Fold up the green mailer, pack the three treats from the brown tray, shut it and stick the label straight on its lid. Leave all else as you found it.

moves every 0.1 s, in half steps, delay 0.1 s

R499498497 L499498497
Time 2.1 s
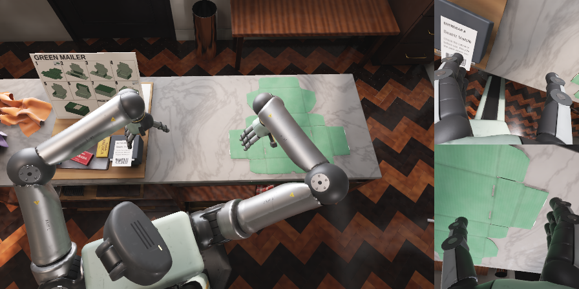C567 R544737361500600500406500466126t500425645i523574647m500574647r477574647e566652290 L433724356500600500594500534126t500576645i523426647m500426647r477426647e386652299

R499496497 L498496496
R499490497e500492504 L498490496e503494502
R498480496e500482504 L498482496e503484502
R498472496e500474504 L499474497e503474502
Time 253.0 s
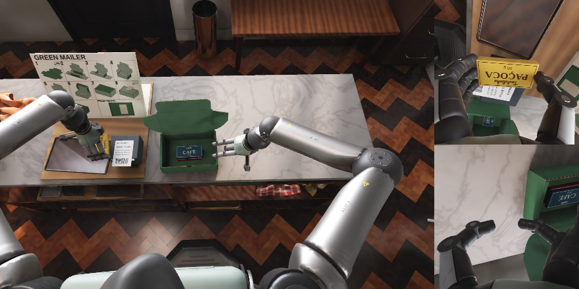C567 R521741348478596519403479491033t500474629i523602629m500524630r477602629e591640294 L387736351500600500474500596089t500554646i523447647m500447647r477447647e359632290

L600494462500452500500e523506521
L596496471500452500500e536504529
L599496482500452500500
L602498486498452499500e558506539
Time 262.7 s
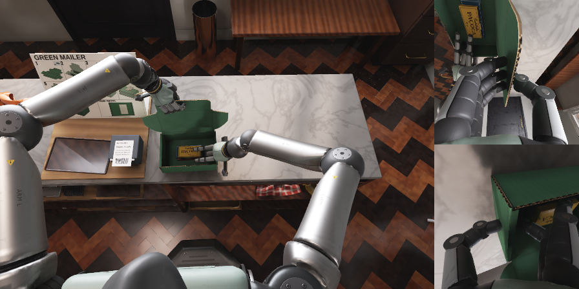C567 R498759351465591524407468485006t500484629i523584643m500508631r477586642e579654301 L464703378536592512494490599000t500510644i523493646m500494646r477496645e397616306

L499496497
hold
hold
hold
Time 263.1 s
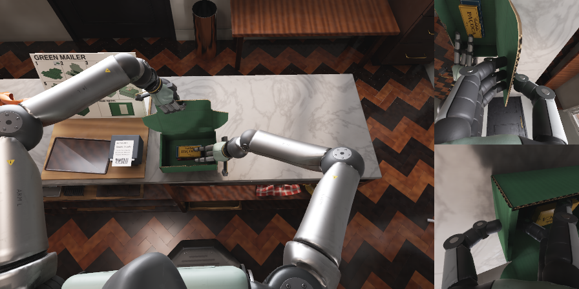C567 R498759351465591524407468485006t500484629i523584643m500508631r477584643e579654301 L464703378536592512494490599000t500510644i523493646m500494646r477496645e397616306

L500500481525500501500e457506490
L501502463547500503500e414510476
L500506453558500504500e414514472
L502512454565502504500e439514477
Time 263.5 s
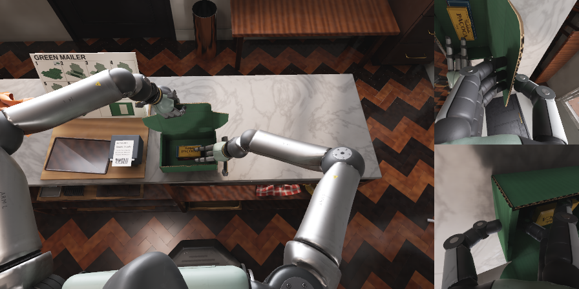C567 R498759351465591524407468485006t500484629i523584643m500508631r477583643e579654301 L464703374535588533494468594000t500510644i523493646m500495646r477496645e387616303

L504520454570502504500
L506528455568502503500m500511495r500508496
L507536457566502502500
L505540468552500503500t500476487m500509496r500506497e485580502
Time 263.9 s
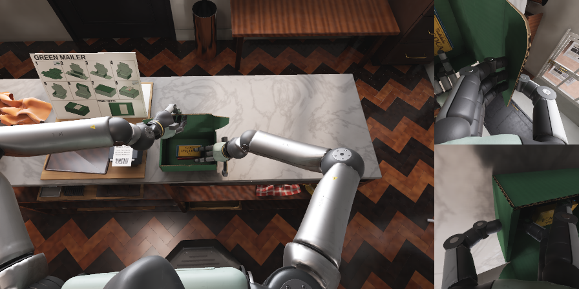C567 R498759351465591524407468485006t500484629i523584643m500508631r477583643e579654301 L465706366534562571496426567000t500512644i523494646m500496645r477498644e375621299

L503540479537500504500e499578506
L505536487530500504500e513562513
L505536491528500503500i500509495r500509496e537552520
L503536495527500502500e553550525
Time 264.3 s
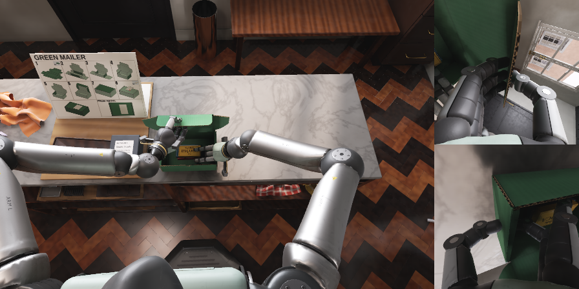C567 R498759351465591524406468485006t500484629i523584643m500508631r477583643e579654301 L465711362532540586497410543000t500511643i523497645m500496645r477495645e374635300

L500534496522500502500t500486494i500505498m500506498r500507497e551554524
L501528494513500501500t500498499i500501500m500501499r500503499e530546509
L502524492t500501501i500499501m500500499r500502499e513534501
L502524492t500501500i500498500m500500499r500502498e504534498
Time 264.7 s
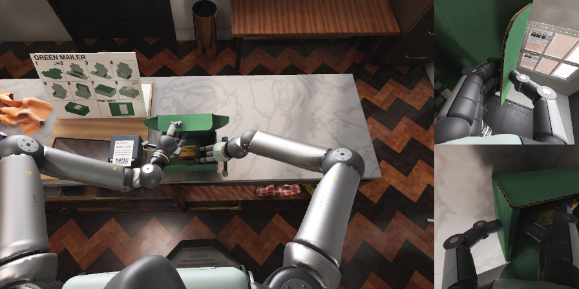C567 R498759351465591524407468485006t500484629i523584643m500508631r477583643e579654301 L465717362531529590498405531000t500512644i523498645m500495646r477492647e382644304

L501528494r500503498e500538496
L501530498r500502499e499536495
L501528505t500497498i500497500m500497500r500501498e493532491
L500530516t500500498i500491500m500492500r500495498e486538485
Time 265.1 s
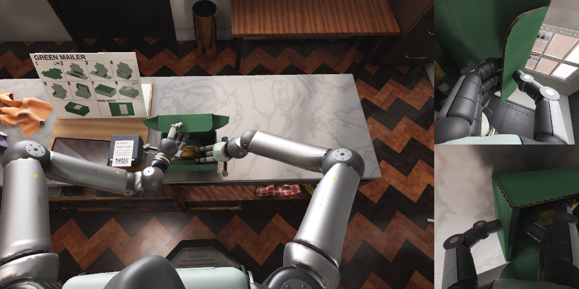C567 R498759351465591524406468485006t500484629i523584643m500508631r477583643e579654301 L465721362531528591498405530006t500519645i523496645m500495645r477490647e383650303

L498530522t500496498i500493501r500497498e483538483
L499532529t500497498i500489501m500490501r500493499e485540482
L497528536t500497498i500492501m500492501e487538483
L497522536t500502498i500490501m500491501r500492501e489532484
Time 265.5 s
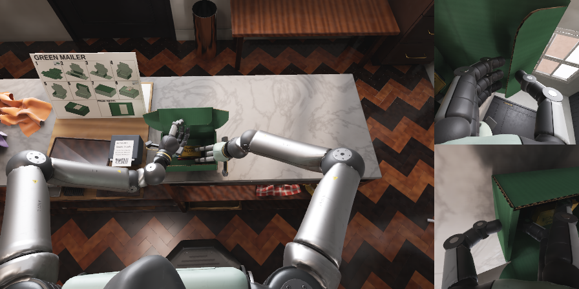C567 R498759351465591524407468485006t500484629i523584643m500508631r477583643e579654301 L465727368531528591498405530019t500523645i523487646m500486646r477485645e380659300

L496518530t500506499i500489501m500490501r500491501e490530485
L495514520t500510499i500488501m500488501r500489501e494526487
L494512510t500513499i500487500m500488500r500488501e496516491
Lt500513499m500490500r500490500e499506497
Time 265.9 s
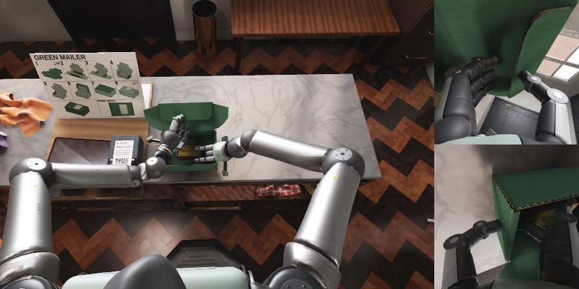C567 R498759351465591524407468485006t500484629i523584643m500508631r477583643e579654301 L465730374531529591498405531038t500531644i523475647m500475647r477475646e378665297

Lt500511500m500494500
L499498502t500508500r500497500
hold
Lt500501501
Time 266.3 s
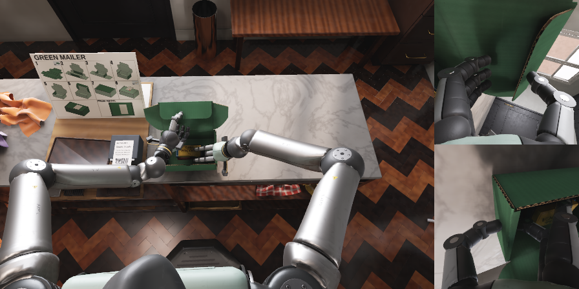C567 R498759351465591524407468485006t500484629i523584643m500508631r477583643e579654301 L464731374531529591498405531058t500543644i523467646m500467647r477467646e378666296

Lt500499501
Lt500497501
Lt500495501
Lt500494501
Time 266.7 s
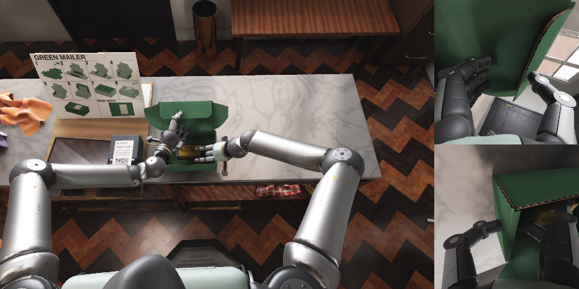C567 R498759351465591524407468485006t500484629i523584643m500508631r477583643e579654301 L464730374531528591498405531059t500544644i523467646m500467647r477467646e378666296

Lt500494501
Lt500494501
Lt500494500
Lt500494500
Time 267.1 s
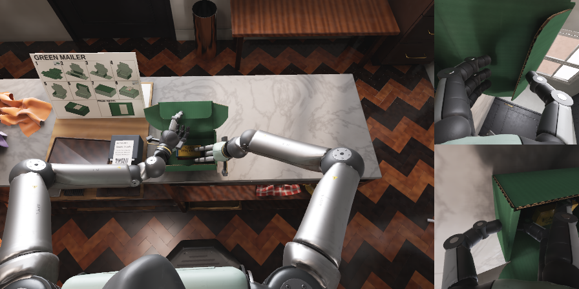C567 R498759351465591524407468485006t500484629i523584643m500508631r477583643e579654301 L464730374531528591498405530055t500540645i523467646m500467647r477467646e378666296

Lt500494500
hold
Lt500495500
hold
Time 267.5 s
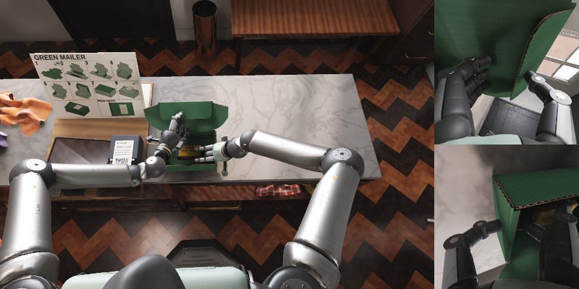C567 R498759351465591524407468485006t500484629i523584643m500508631r477583643e579654301 L464730374531528591498405530053t500538645i523467646m500467647r477467646e378666296

Lt500496499
hold
hold
L500508496
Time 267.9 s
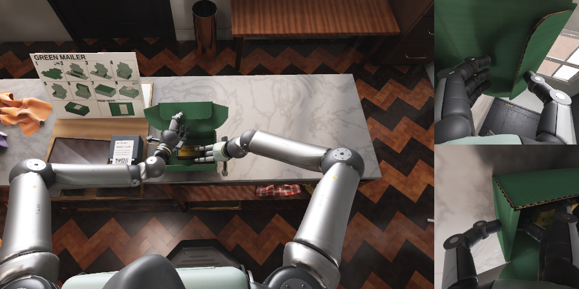C567 R498759351465591524407468485006t500484629i523584643m500508631r477583643e579654301 L464730374531528591498405530052t500537645i523467646m500467647r477467646e378666296

L500516493
L500514493
L499506495
hold
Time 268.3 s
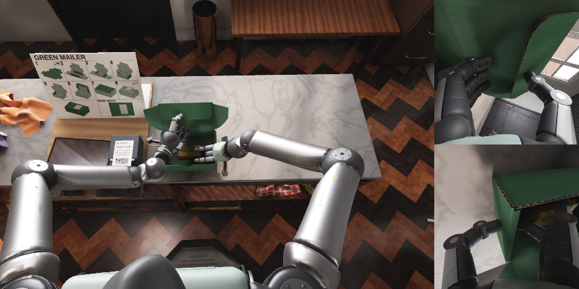C567 R498759351465591524407468485006t500484629i523584643m500508631r477583643e579654301 L464732374532528591498405530052t500537645i523467646m500467647r477467646e379667296

L500500493
L502488473497500501500
L503476448496500500500t500497500e476500486
L506468436494500499500e469510477
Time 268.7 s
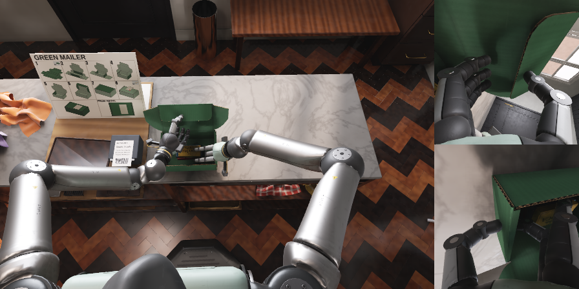C567 R498759351465591523407468485006t500484629i523584643m500508631r477583643e579654301 L464730370531529590498405531052t500537645i523467646m500467647r477467646e378666296

Rt500512493i500504498m500481487r500504497 L507470434494500499500
Rt500504498i500501499m500493497r500502499 L505472440493500500500
R499492497t500499500i500499500m500499500r500501500 L504476451488500500500t500499500
R499468497i500499501m500501500 L503476453487500499500
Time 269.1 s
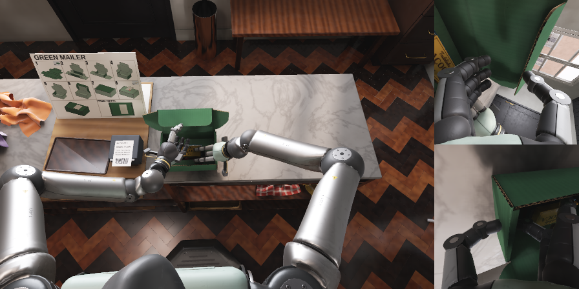C567 R498759351465591524407468485007t500483629i523585642m500508632r477583644e579654301 L465724357531535588498407537051t500536645i523467646m500467647r477467646e372667292

R501444498t500499499 L498476452487502499500t500501500
R500442496m500501499 L479476469483506494500
R499454495t500497499i500502499m500503499r500503498 L454478487477508491500e424442459
R498462496t500494500i500508495m500509499r500508495 L440480495473508491500t500499500e425432455
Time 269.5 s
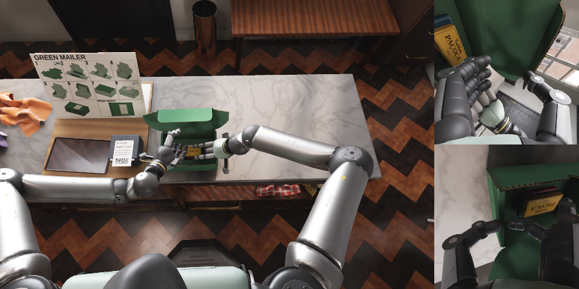C567 R498749350464590524407467485009t500482629i523585643m500509632r477584643e582650300 L463720350534544583496412548051t500536645i523467646m500467647r477467647e364662288

R505462499498492499500t500492500i500509494m500512499r500513491 L433482495471510490500e431438447
R537458504492466498500t500490501i500512491m500513499r500513491 L414476492462512486500e428424433
R568454511486442496500t500491500m500511500r500509493 L398470488451514485500
R579448512484432495500t500494500i500505496r500507494 L388470489446516484500
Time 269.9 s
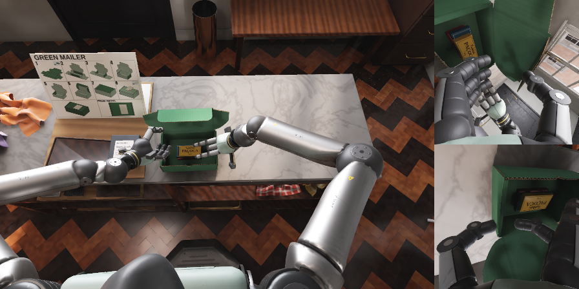C567 R504741351462592514410468470029t500474629i523594636m500521630r477596635e585644300 L446715349545559567494427569050t500535645i523467646m500467647r477467647e347647276

R576448513484430495500t500498500i500504497r500505495e467444524 L395478500446514481500t500498500i500502500m500502500r500502500
R572446515483430497500t500501500i500504497e439436536 L416486536448506478500t500495500i500505500m500505500r500505500
R566446523488434500500e433444537 L438494568449498476500
R535452547513446517500i500504496r500502499 L453498579449494476500t500495500i500505500m500505500r500505500
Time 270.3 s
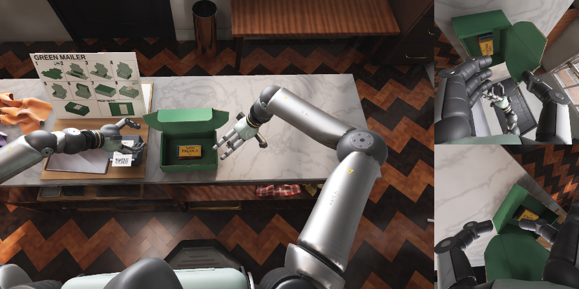C567 R520729353465592484436464433037t500471629i523599633m500526631r477601630e580632303 L427712352559571538490460591046t500533645i523469646m500469647r477469647e340637265

R507460567537458536500 L457500575451492477500i500501500m500502500r500502500
R500464563543466542500i500504496 L463498566455492478500t500488497i500505499m500506499r500506499
R501466557543470542500i500504496 L467494562458494480500t500499500i500500501m500501500r500501500e576498587
R495468560544470543500i500504496 L477494542473496486500i500501500e564496564
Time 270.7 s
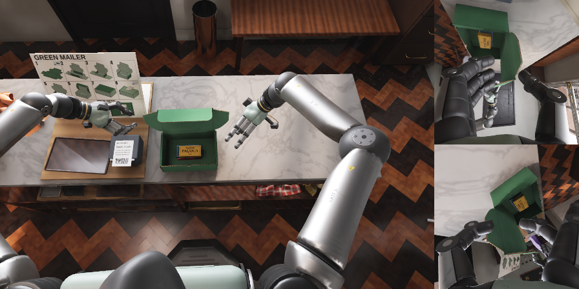C567 R521720367447584492469472409037t500472629i523598633m500526631r477603629e580629303 L417712368571569515481498598034t500526644i523473646m500474647r477474646e350637280

R489468568545468546500 L490494517t500503501
R491474550533476534500 L496498500498498499500
R495492516
Ri500504496
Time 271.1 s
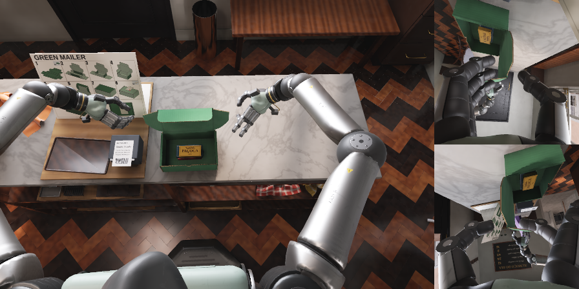C567 R520715380427568500493493401037t500472629i523598633m500526631r477603629e581635302 L415711372573567510480508598036t500528645i523474646m500474647r477474646e357636288

R498498496502500501500
hold
hold
Ri500504496
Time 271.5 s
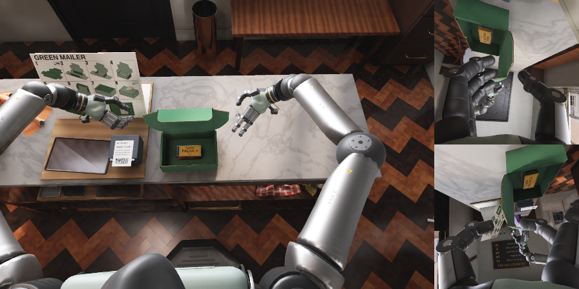C567 R519715380426567501493494400037t500472629i523598633m500526631r477603629e581635302 L415711372573567510480507598036t500528645i523474646m500474647r477474646e357636288

L501500498
R500498496 L502500497
hold
Ri500504496
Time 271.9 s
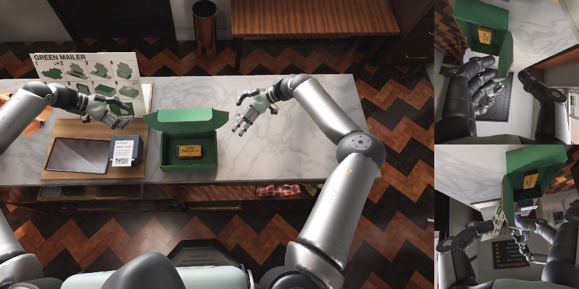C567 R519715380426568501493493400037t500472629i523598634m500526631r477603629e581636302 L415712372573567510480507598036t500528645i523474646m500474647r477474646e357636288

L501498498
hold
R496502500498500499500 L505504499
R482518503496500500500 L520518505496500500500
R468532507493500500500i500504497 L532530512493500500500
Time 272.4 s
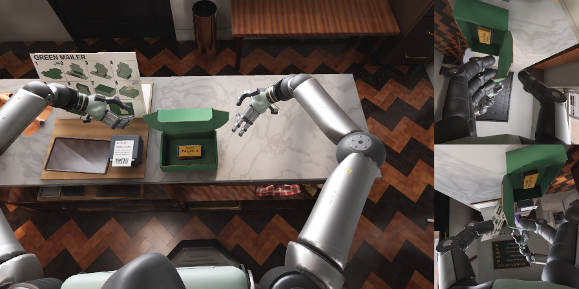C567 R519715380426568500493493400037t500472629i523597634m500526631r477603629e581636303 L416712372573567510480507598036t500528645i523474646m500474647r477474646e357637288

R464536509491500499500 L539536516491500499500
R464534506491500499500 L541534513491500499500
R465530500i500504496 L539530505
R468526495 L535526496
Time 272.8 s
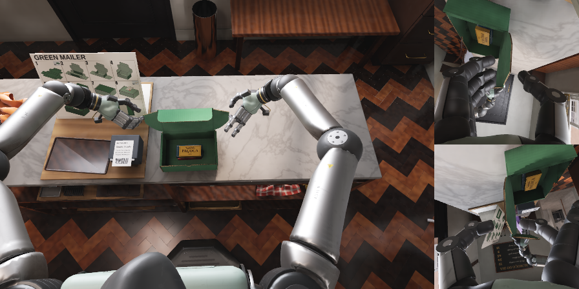C567 R512723382427568496493486401037t500472629i523599632m500526631r477603629e571641308 L424720376574568505480514597036t500528645i523474646m500474647r477474646e366641295

R466526494i500504497 L534528495
R470522496t500502500i500503497m500498500 L526526499t500498500i500502500m500503500r500502500
R483514497t500505500m500495500 L513514501t500495500i500504500m500505500r500505500
L505504499m500505500
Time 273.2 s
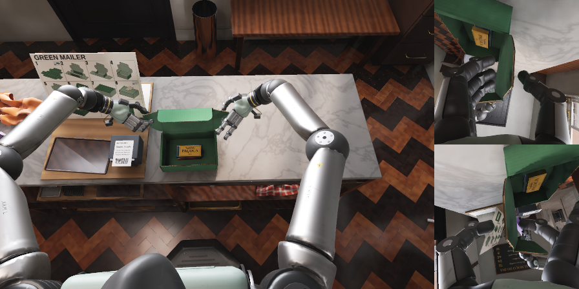C567 R504729382427568495493486401036t500472629i523601631m500526631r477603629e567646309 L431726376573568505480514597036t500528645i523474646m500474647r477474646e370645297

Rt500504500i500501499m500495500 Lt500495500i500504500m500505500r500505500
Rt500503500m500495500 Lt500495500i500504500m500505500r500505500
Rm500495500 Lt500496500i500504500m500505500r500505500
Rt500503500m500495500 Lt500496500i500504500m500505500r500505500
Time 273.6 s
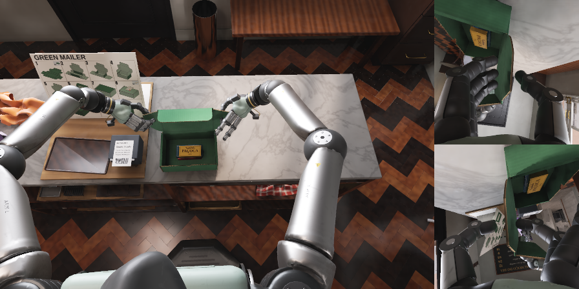C567 R504730382427568496493486401026t500477629i523602629m500520631r477603629e566646309 L431727376573568506480514597025t500522645i523478646m500480647r477479646e370646297

Rt500503500m500495500 Lt500496500i500504500m500505500r500505500
Rt500504500m500495500 Lt500496500i500504500m500505500r500505500
Rt500504500m500495500 Lt500496500i500504500m500505500r500505500
Rt500504500m500495500 Lt500496500i500504500m500506500r500505500
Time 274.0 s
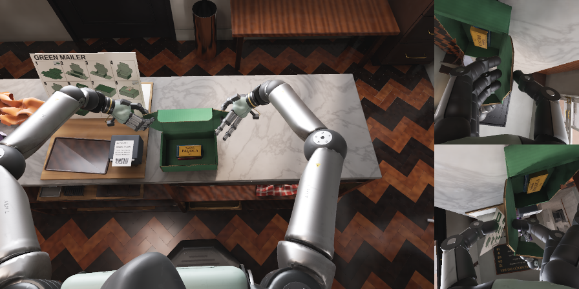C567 R504730382427568496493486401018t500479629i523602629m500515631r477603629e566646309 L431727376573568506480514597015t500518645i523483646m500485647r477485647e371646297

Rt500504500m500495500 Lt500496500i500504500m500506500r500505500
Rt500505500m500495500 Lt500496500i500504500m500506500r500505500
Rm500500499 Lt500501500i500504500m500506500r500505500
Rt500505499m500501499 Lt500501500i500504500r500505500
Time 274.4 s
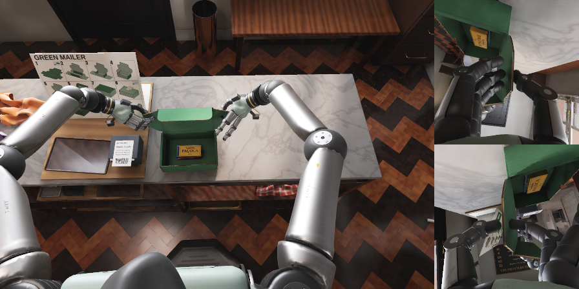C567 R504730382427568496493486401009t500483630i523602629m500510631r477603629e566646309 L431727376573568506480514597005t500514645i523487646m500492647r477490647e371646297

Rt500505499 Li500504500r500504500
Rt500505499m500501500 Li500505500
Rt500505500 Li500505500r500501500
Rt500504500 Lt500499500i500502500m500502500r500501500
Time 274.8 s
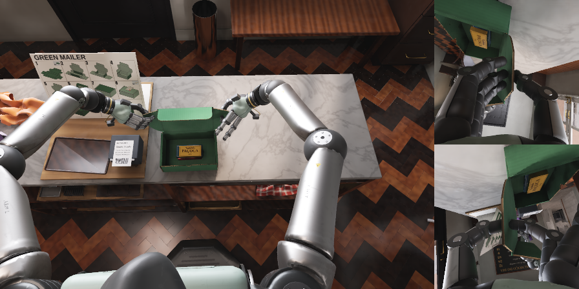C567 R504730382427568496493486401005t500488629i523602629m500511630r477603629e566646309 L431727376573568506480514597002t500516645i523492646m500495647r477494647e371646297

Rt500504500 Lt500489496i500504498m500507497r500506497
Rt500501499m500497499 Lt500480491i500508496m500511495r500511495
Rt500506495i500496504m500488493r500497503 Lt500475486i500510494m500514492r500514492
Rt500511491i500494505m500480486r500494505 Lt500477487r500514493
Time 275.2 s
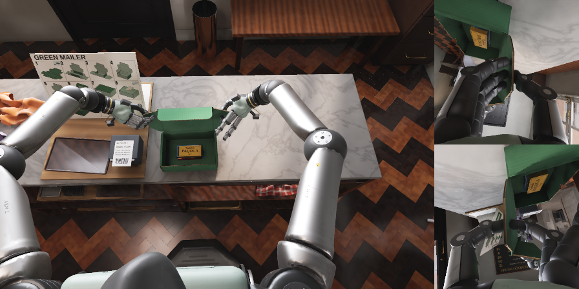C567 R504730382427568496493486401001t500492629i523602629m500511630r477603629e566646309 L431727376573568505480514597000t500513644i523496645m500497647r477495647e371646297

Rt500513490m500479485r500494505 Li500509496m500516492r500515493
R501500494501508498500i500494505m500478485r500494505 L501498494500492500500t500478488r500514494
R499500486502532497500t500513491i500494505r500494505 L504498481500470504500e448524462
R500498477503550495500i500493505r500494505e596520448 L508498472502450508500e420544431
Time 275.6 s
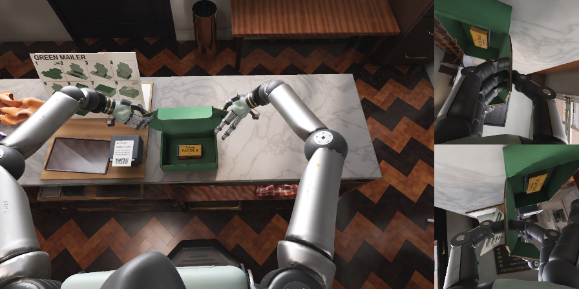C567 R504730382427568497491486401000t500493628i523596634m500509629r477597634e568646309 L432727376573568507478514597000t500512644i523497645m500497646r477496646e369646296

R500498469503560490500i500493505r500494505 L509498466504440509500e424548424
R494498471503570490500 L512498465504430509500e441534432
R488500474505578491500i500495503r500497502 L516500470504422509500
R483500474505584491500 L523500469504416509500
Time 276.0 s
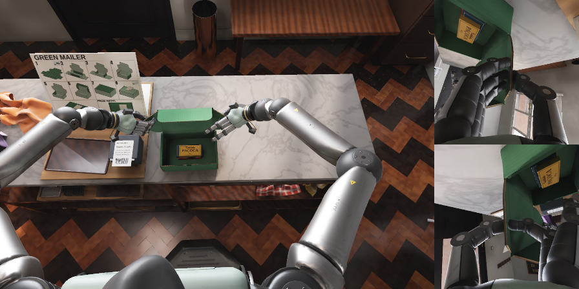C567 R503729377437572529450490414000t500493628i523589640m500509630r477590639e588649297 L434726371559572537439509579000t500512644i523498645m500497647r477496647e353654281

R481500473505588491500 L527502470502412508500
R479500476506584494500i500498501 L529502475503416507500
R483502483506572494500i500497501 L524504484503426507500i500507496r500516492
R480502486503566495500e420546543 L523502488503432507500
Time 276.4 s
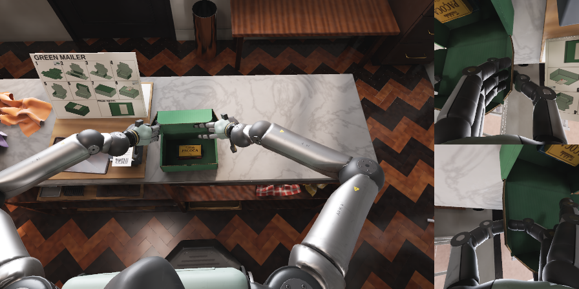C567 R500729373470573562409497459000t500493628i523585642m500509630r477587641e588654295 L439726366522573565404503529000t500512644i523498644m500497647r477495647e356660282

R477500491503554495500i500497501m500478484e411552540 L529500494501446505500
R473498495502538497500i500496502 L532498501500462504500
R468498499499520497500 L534498506499478502500
R461498502i500496502 L533498508
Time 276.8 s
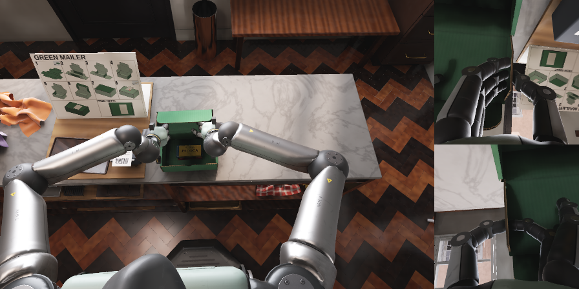C567 R496729372498572570400500498000t500493628i523582643m500508630r477587641e571663303 L444726365493572569400500490000t500512644i523498644m500497647r477496646e376668295

R464500506 L528500508i500512494r500509495
R465500507 L526500507i500516492m500514492r500504497
R473502507500500500500 L524502503i500518491m500513493r500502499
Lr500500501
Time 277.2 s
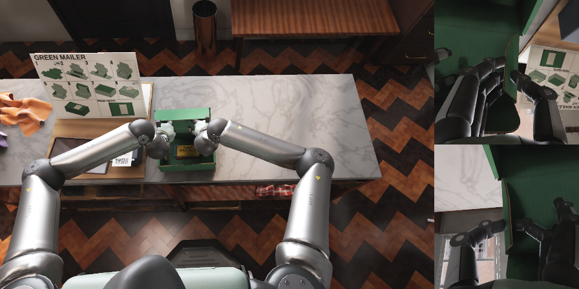C567 R491728373500572570400501500000t500491629i523578645m500507630r477586642e565664306 L448726368489572569401499485000t500514644i523492647m500499646r477504643e384669298

hold
R485502498 L515502490
R501502491497500501500 L499502483i500517491m500511494r500506496
R522500487495500501500 L478502475496508500500
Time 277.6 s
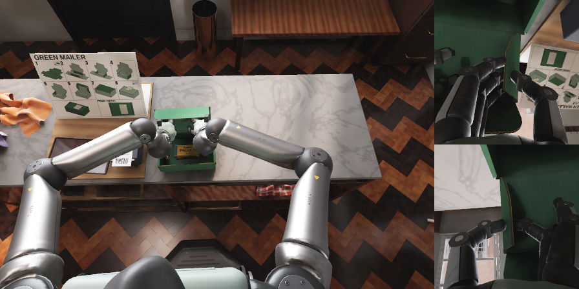C567 R491728373501571570400501500000t500490629i523578645m500507630r477585642e564664306 L448725369489571569401499484000t500515644i523492647m500499646r477503644e385669298

R531500491493490500500 L467502480493516500500
R534500497495478501500 L466500491492526498500i500514493r500509495e424492459
R533500503493458503500 L466500498493542496500i500511495r500512494e401488440
R530502509495442504500t500513490m500480485 L466502503494560494500t500478489i500508496r500515492e392472431
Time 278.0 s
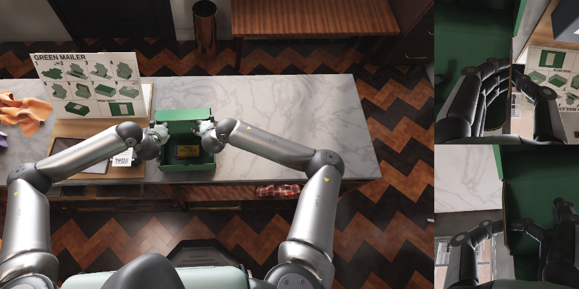C567 R496728372491574566401499488000t500492629i523578645m500508630r477587641e578660300 L442726366499574567400501498000t500513644i523498644m500498646r477498645e368667289

R523500509497452505500t500506496m500489494r500501499 L474500505497550493500t500489496i500503499m500506498r500508497
R516500505499478502500t500499500m500499500r500501500 L485500505499524495500t500501500i500499500m500500501r500501500
L493500503m500499500r500501500
R505500499500498500500t500499500m500499500 Li500498500r500500499
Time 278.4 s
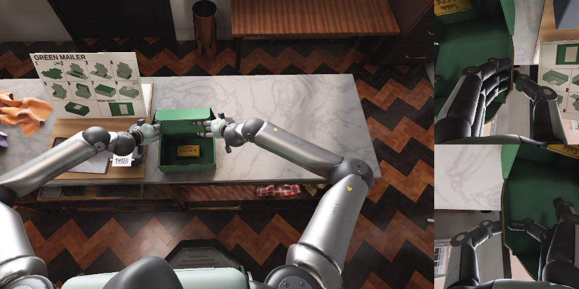C567 R499728374472575560408496462000t500492629i523578645m500509630r477586642e586658296 L438725366520575564403504526000t500514645i523498644m500498647r477497646e358664283

Rt500499499m500500499 Lt500500499i500498500m500499499r500500499
Rt500498499m500501499r500499501 Lt500500499i500497500m500498499r500499499
Rt500494499i500503499m500505499r500501500 Lt500505500i500493501m500493500r500495500
Rt500489500i500514493m500509500r500508494 Lt500510500i500487502m500487500r500486500
